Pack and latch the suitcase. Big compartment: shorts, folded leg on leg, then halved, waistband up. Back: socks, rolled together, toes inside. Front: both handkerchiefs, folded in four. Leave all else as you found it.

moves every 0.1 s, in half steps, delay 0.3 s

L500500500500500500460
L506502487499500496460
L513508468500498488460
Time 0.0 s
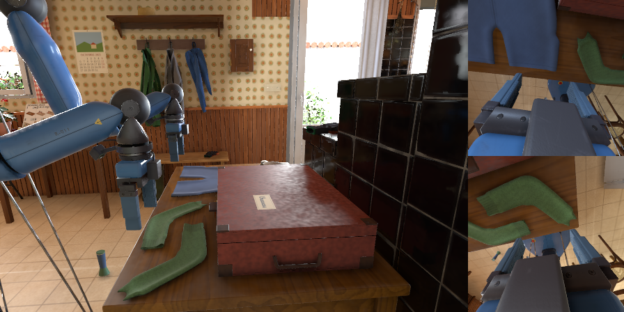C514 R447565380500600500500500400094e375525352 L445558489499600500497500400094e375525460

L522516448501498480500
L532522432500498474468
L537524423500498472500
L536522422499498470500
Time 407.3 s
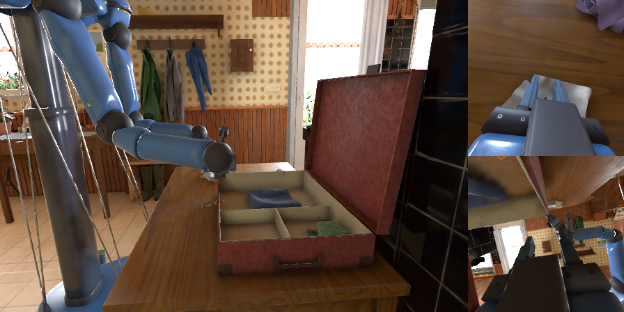C514 R486560459498538593400501498050e415522433 L491593541554584502502501400032e382530553

L500500500498500500494
L500502500498500500494
L500502500500500500494
L498500500
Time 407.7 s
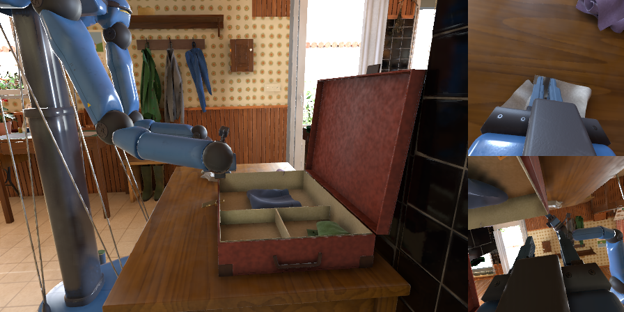C514 R486560459498538593400501498050e415522433 L492593541554584502502501400013e382530553

hold
L500502500500500500495
hold
L500500500
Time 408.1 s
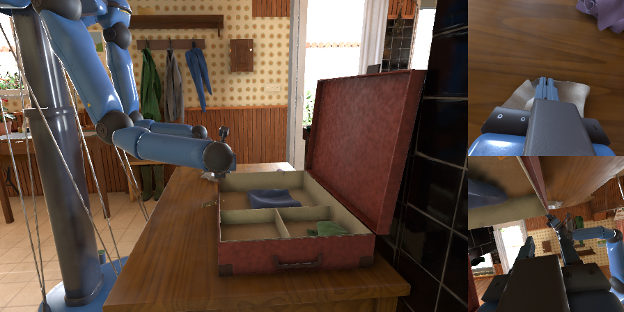C514 R486560459498538593400501498050e415522433 L491593541554584501502501400003e382530553

hold
hold
hold
hold
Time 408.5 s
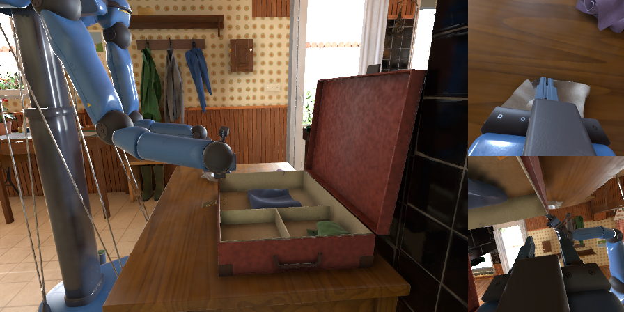C514 R486560459498538593400501498050e415522433 L491593541554584501502501400002e382530553

hold
L498484498500502498500
L496466499499502496500
L494448499499502494500
L491440497501504494500
L489436496501504494500
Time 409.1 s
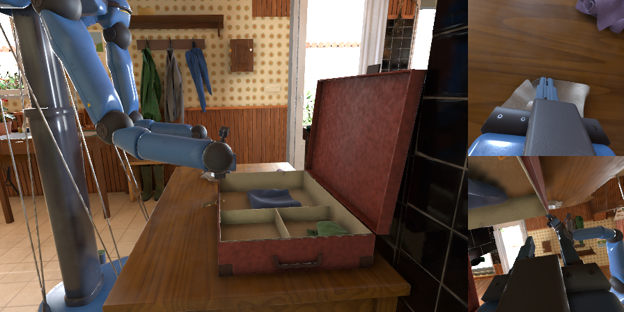C514 R486560459498538593400501498050e415522433 L491592541555584501501501400002e381530554

L489436496499502494500
L493450497499502494500
L498464498
L498482500500500498500
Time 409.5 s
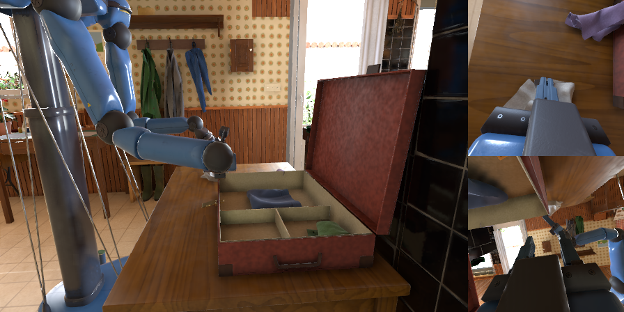C514 R486560459498538593400501498050e415522433 L489579540558581500499501400002e376530554

hold
hold
hold
hold
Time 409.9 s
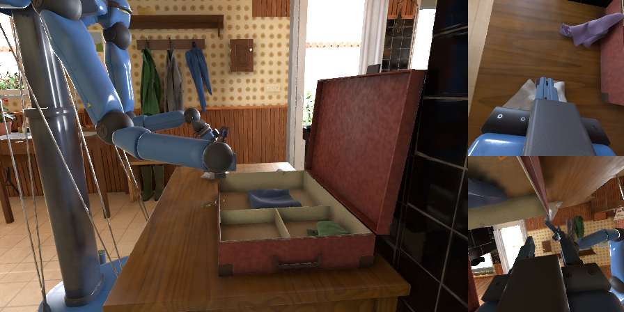C514 R486560459498538593400501498050e415522433 L488571540561579499498501400002e374530555

L500498498
L497488492500502498500
L494474487
L489462479500502498500
L486456474501504496500
L486454474
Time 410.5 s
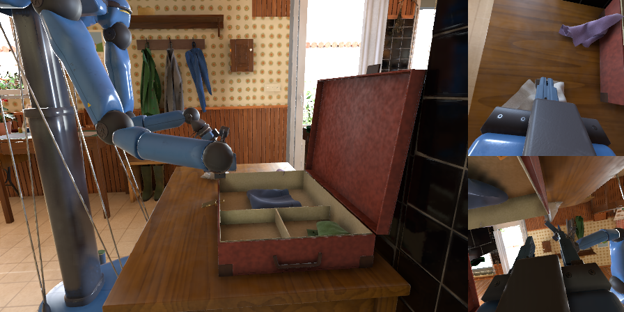C514 R486560459498538593400501498050e415522433 L488570539561579499497500400002e373530555

L488454474499502496500
L488454472499504496500
L486452472
L486452474500502498500
